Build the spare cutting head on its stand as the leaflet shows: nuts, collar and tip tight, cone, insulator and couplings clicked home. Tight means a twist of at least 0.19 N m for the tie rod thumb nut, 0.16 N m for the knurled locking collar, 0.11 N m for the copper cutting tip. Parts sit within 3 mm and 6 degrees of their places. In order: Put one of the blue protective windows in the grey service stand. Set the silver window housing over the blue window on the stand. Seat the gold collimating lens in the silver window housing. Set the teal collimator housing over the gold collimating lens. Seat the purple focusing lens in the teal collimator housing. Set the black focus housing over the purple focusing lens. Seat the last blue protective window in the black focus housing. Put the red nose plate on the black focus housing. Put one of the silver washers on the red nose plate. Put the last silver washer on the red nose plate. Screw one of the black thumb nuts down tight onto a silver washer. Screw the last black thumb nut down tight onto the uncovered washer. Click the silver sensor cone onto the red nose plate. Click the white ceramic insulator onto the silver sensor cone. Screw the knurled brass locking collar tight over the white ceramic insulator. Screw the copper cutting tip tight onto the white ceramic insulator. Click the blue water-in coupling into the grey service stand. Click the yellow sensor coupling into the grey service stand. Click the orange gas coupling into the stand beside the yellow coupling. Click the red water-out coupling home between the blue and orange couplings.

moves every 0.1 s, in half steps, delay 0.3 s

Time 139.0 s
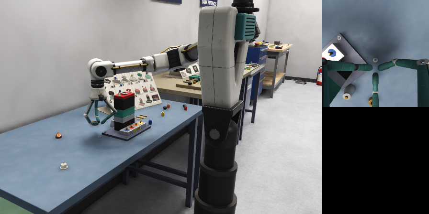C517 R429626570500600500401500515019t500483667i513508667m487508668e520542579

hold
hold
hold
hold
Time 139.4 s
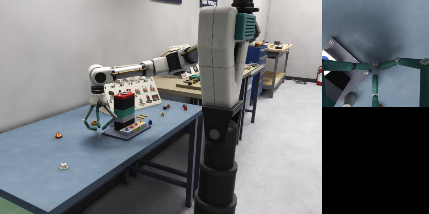C517 R429632570500600500403500524026t500480667i516509667m483510668e520545577

hold
R500512500
R500528500
R500542500
R501546497
R501542497
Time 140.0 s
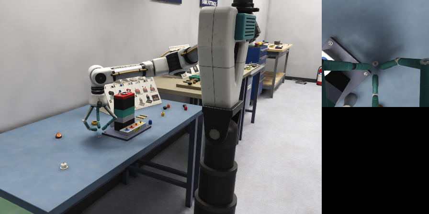C517 R429632570500600500403500524026t500480667i516509667m483510668e520545577

R501532497
R502520499
R501508497
hold
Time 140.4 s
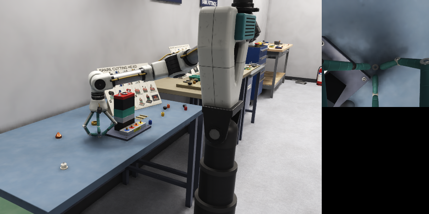C517 R429640570500600499403500524026t500480667i516509667m483510668e519548574

hold
Rt500504501i496498500m505497500
hold
Rt500504501i496498500
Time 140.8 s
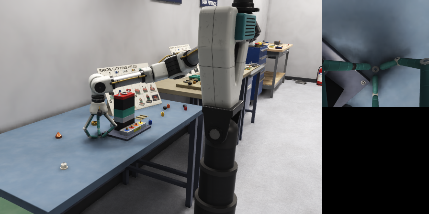C517 R429642570500600500403500524025t500481667i516509667m483509668e519549574

Rt500504500i496498500m505497499
Rt500505500i496498500m505497500
Ri496498500
Rt500504501i500499500m501500500
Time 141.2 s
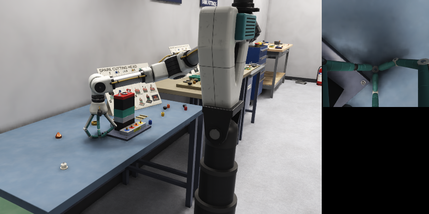C517 R429642570500600500403500524016t500485667i512507667m488507668e519549574

Rt500501500i499499499m502499499
R501500497t500502498i496497497m505497497
Rt500504497i492496495m508495495
Rt500506497i491495495m509494495
